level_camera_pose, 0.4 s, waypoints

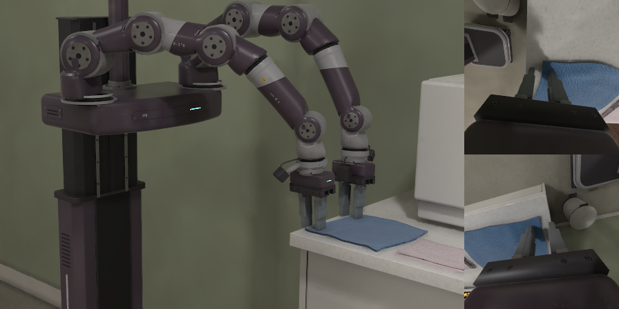R 191 509 1669, 7 100 3, -70 3 71, 29. L 291 509 1762, -2 100 -8, 70 -4 -71, 29. Camera 1434, 0 21 98, 100 -1 0
R548627667507600503430503571029 L573627691498600492570496429029

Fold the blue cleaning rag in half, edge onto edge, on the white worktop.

R547628667507600503430503571030 L573628691498600493570496429029
